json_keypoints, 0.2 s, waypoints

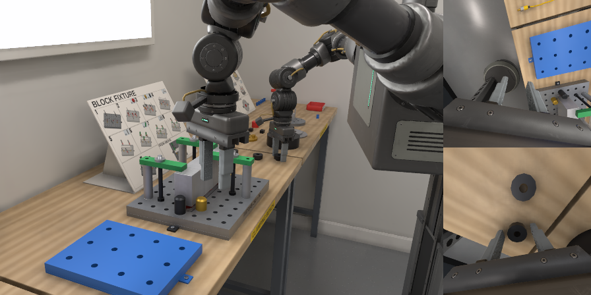R 303 -528 17, 0 0 -100, 48 -88 1, 55. L 410 260 242, 0 0 -100, 76 -65 0, 39. Base. Camera 302 903 514, 14 -94 -32, -99 -16 3
{"right": {"points": [302.0, -527.2, 136.9, 284.5, -494.9, 16.7, 320.5, -560.5, 17.1]}, "left": {"points": [409.6, 259.2, 361.7, 432.2, 240.5, 241.7, 387.6, 278.9, 241.7]}, "base": [0.0, 0.0, 0.000]}

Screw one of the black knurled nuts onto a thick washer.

{"right": {"points": [302.6, -527.5, 136.8, 292.4, -508.3, 16.7, 313.9, -547.6, 17.0]}, "left": {"points": [409.8, 259.2, 361.6, 432.4, 240.5, 241.6, 387.8, 278.9, 241.6]}}
